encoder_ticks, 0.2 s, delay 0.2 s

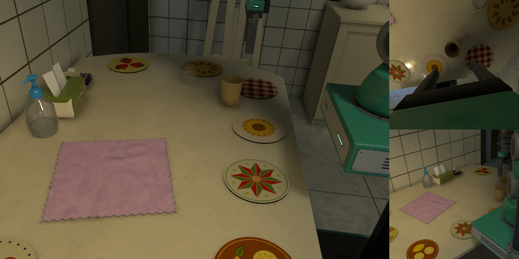R joints 40 1 25 95 1 58 -43, 395 -287 986, -1 -1 -100, 4 -100 1, 93. Torso joints 542. Camera 455 791 1357, 7 -83 -55, -99 -12 5
2505,2064,2334,3130,2060,2713,1557,93,542

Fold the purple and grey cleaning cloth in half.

2365,2092,2350,3122,2044,2676,1686,83,542
